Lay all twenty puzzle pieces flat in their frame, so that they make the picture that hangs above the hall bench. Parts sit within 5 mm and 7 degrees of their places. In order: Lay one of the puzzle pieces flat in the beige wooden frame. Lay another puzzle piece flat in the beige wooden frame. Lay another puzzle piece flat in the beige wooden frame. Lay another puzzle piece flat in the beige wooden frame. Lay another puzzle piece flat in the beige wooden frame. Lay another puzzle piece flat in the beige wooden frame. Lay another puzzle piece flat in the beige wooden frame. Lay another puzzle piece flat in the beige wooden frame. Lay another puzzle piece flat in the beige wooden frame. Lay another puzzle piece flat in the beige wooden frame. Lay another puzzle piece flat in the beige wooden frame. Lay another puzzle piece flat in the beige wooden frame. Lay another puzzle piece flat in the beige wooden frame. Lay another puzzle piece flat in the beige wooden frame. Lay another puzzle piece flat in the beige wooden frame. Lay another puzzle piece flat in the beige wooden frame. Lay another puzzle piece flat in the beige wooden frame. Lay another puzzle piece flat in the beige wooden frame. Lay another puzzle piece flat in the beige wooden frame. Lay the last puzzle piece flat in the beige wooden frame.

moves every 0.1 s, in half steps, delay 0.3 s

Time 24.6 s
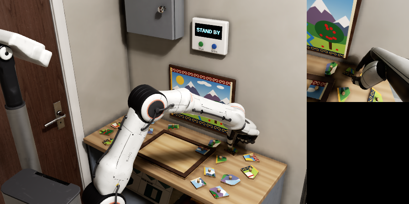C527 R585720574487596525583497555009t522545677i522589678m508562606r486557594l469556584e487620485

R521502491495528497500
R521502491495528497500
R520502493497530498500
R522504494497532498500
R523504492495532497500
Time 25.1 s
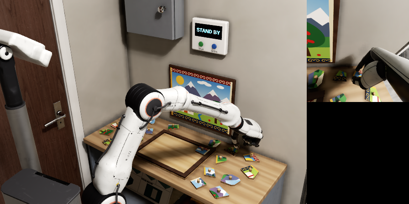C527 R593721572495597524596497529009t522545677i522589678m508562606r486557594l469556584e486620487

R524504493495532497500
R524506493495532497500
R523508492494534499500
R519512495494530499500
R511516497497518498500
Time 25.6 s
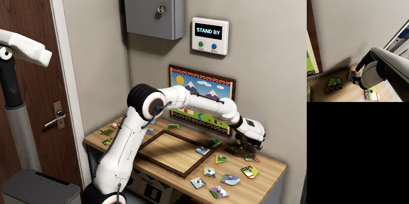C527 R600722569503597522600497500009t522545677i522589678m508562606r486557594l469556584e488622491

R503516499
R498506499
hold
hold
R498516503
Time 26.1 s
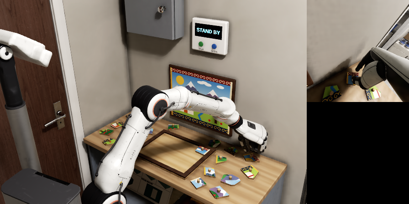C527 R603726568506598519599496485009t522545677i522589678m508562606r486557594l469556584e490625495

R497530505t500503500i500497500
R498532503t499505500i500495500
R500520500i500494500
R499512497t500505500i501494500
R499506497t500505500i500494500
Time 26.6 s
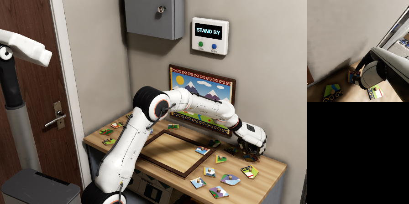C527 R602731569506598519599496485006t522547677i522586678m508562606r486557594l469556584e492627497

Ri501494500
Rt500501499i500498499
Rt501505498i501495498m500500498r500500498l501500499
Rt501507497i501493497m501499495r500500496l501501496
R498502499t501507498r500500496
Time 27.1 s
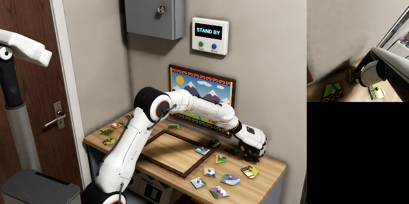C527 R603732569507598519599496486000t521551677i523581679m508562606r486557594l469556584e492628497

Rm500500495r500500496l501501496
R498498499m500500495r500500496l500501497
R498496499r500500496l500501497
R498490499t500506499m500500496r500501496l500501497
R498482499m500500496r500501496l500501497
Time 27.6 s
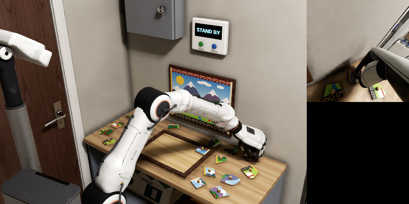C527 R603733569506598519599496486000t521552676i523580678m509562599r486557588l470557579e492628497

R496472500
R492464502500498500500m500501497r499501498l500501498
R469458515500492500500m500501497r499502498
R440456529500488500500
R412462542500484500500
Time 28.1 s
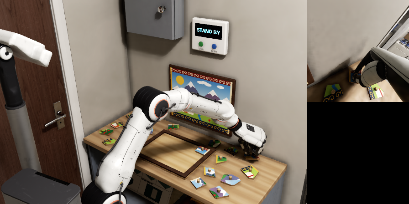C527 R602727570507598519599496486000t521551677i523580678m509562594r486558583l469559575e490626496

R396468554500480500500
R393478557500480500500
R395486553499480502500
R393492552499478502500
R389492555501478503500
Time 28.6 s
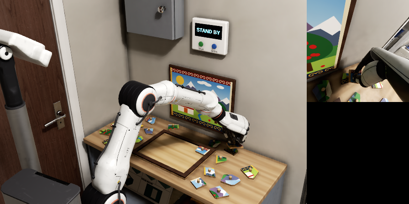C527 R579718582505598520600495501000t521551677i523580678m509563592r486559582l469559574e478618493

R388494557501480503500
R388498557501480503500
R391504556501478503500
R395506553501478503500
R390510553501478503500
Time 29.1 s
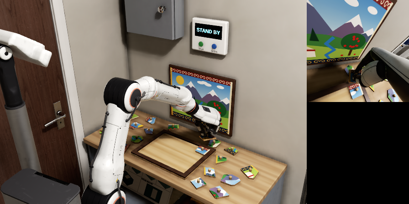C527 R552717596501598520598495518000t521551677i523580678m509563592r486559582l469559574e469615492

R389510555501480503500
R392510554501480503500
R398514551501480503500
R420520540501482503500
R446526527501486503500
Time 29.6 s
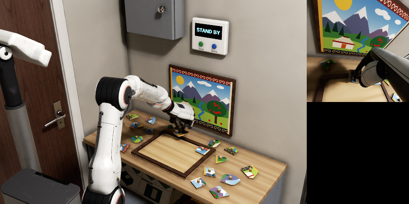C527 R519720613497598520592495538000t521551677i523580678m509563592r486559582l469559574e461615495

R474524513
R494520503
R502510497t501506498i501495498
Rt501504499i501497499m500500502r500500501l501499501
Rm500500503r500500502l501499502
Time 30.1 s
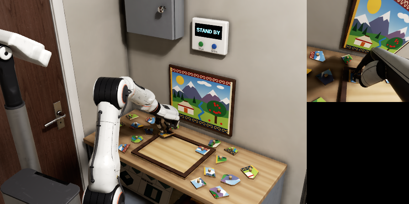C527 R506726620494598519588496547000t521551677i523580678m509563592r486559582l469559574e459617499

Rm500499504r500500503l501498502
Ri500496499l501499502
hold
hold
R504498497
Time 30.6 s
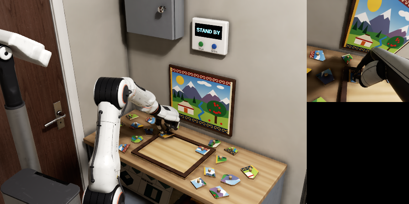C527 R506726620494598519588496547000t521551677i523581678m509562595r486559585l470557577e459617499

hold
hold
R499498497
hold
hold
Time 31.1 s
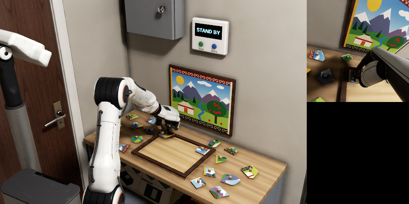C527 R506727620494598519588496547000t521551677i523581678m509562596r486559585l470557577e459617499

R501502498496498503500
R501504498494498503500
R503508499
R501508498
R500508500
R501504503
R503502504
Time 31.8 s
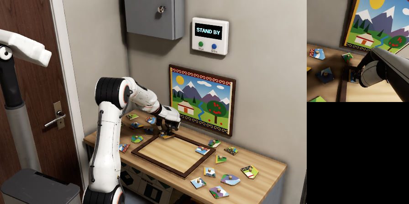C527 R506728620492598516588499548000t521551677i523581678m509562596r486559585l470557577e460618501

R501502503
hold
Rt500502499i500498499
R501498498t500501500i500501500
Rt500499500
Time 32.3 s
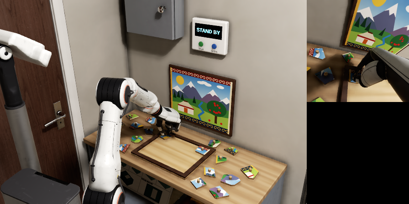C527 R507730621492598516588499548000t521551677i523580678m509562596r486559585l470557577e460618502

Rt500498500i500502500
Rt500498500i499503500
Rt500497500i499504500
R501492498t500494500i499507500m500500503r500500503l500499502
R500484500r500498504
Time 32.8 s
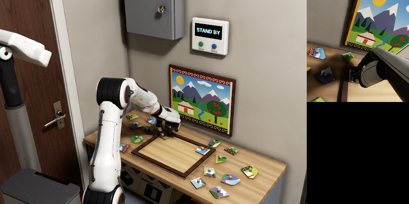C527 R507730621492598516588499548001t521549677i523582678m509562596r486559585l470557577e460619502

R497472505502500501500t500497500m499501505r500497505l500499502
R492462518503502502500m500500503r500498505l500500502
R483462539506506501500m500500503r500500503l500500502
R473472561506510501500m500500503r500500503l500500502
R466482577508512502500m499500503r500501502l501500502
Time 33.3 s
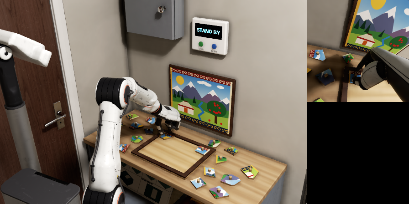C527 R506726623492598517588499548011t521544677i522589678m509563600r486557590l469556579e459618502

R466488582510510503500r500500502l501500502
R463492582511510501500m500500502l501500502
R459498582511510501500
R458504584512512502500i500499500m500500501l500499502
R458512584512512502500
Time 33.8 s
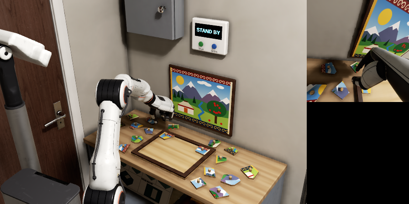C527 R498720642491597525592498539011t521544677i522589678m509562604r486557594l470556583e457626514

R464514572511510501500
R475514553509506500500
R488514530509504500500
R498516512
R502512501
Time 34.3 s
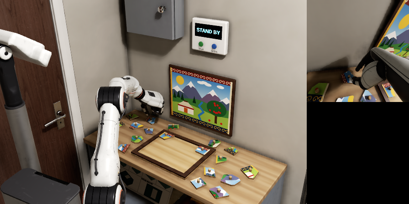C527 R487723664493594533596497529010t521544677i522589678m509562605r486557594l469555585e453640529

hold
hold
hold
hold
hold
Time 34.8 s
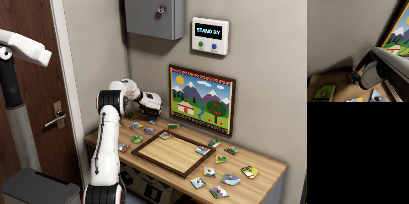C527 R486726667493593536596496528010t521544677i522589678m509562605r486557594l469555585e453642531

R500488496498492499500
R499480490495482497500
R496478482489466496500
R493484476483448493500
R494488474484442488500
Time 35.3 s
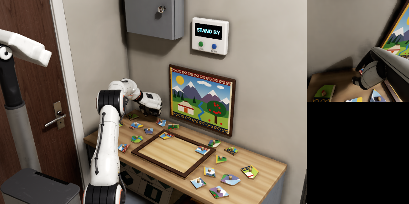C527 R486725667492593535595496532010t521544677i522589678m509562605r486557594l469555585e453640529

R491492475486442488500
R492494477486444488500
R496494479488446489500
R496494482491448488500
R497494485492448486500
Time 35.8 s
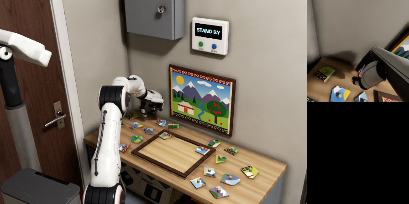C527 R484723661490598516568495573010t521544677i522589678m509562605r486557594l469555585e457634523

R498496487494448485500
R501496489497448485500
R503496490497448485500
R506496494497448485500
R509498496500448484500
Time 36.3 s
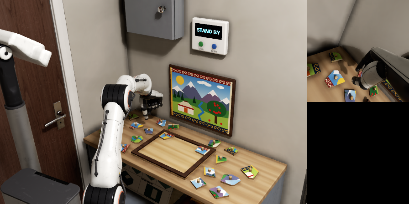C527 R482722658501600504524496597010t521544677i522589678m509562605r486557594l469555585e461632521

R511500497503448486500
R514500499506446485500
R519500504506446485500
R520500505508444486500
R524502506511444485500
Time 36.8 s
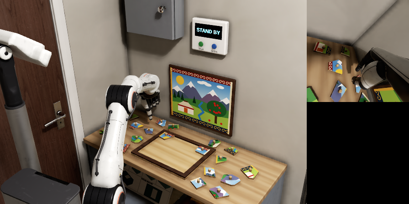C527 R484722657515599508474496596010t521544677i522589678m509562605r486557594l469555585e465634522

R527502508512442486500
R531502510514440487500
R530504508515446490500
R522508506512458495500
R515512502506474497500
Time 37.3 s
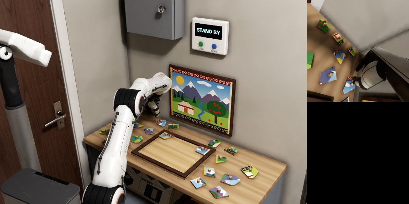C527 R490722660522594528427497568010t521544677i522589678m509562605r486557594l469555585e473643527

R504516500502490501500
R501514498
hold
R499498497500500500500
hold
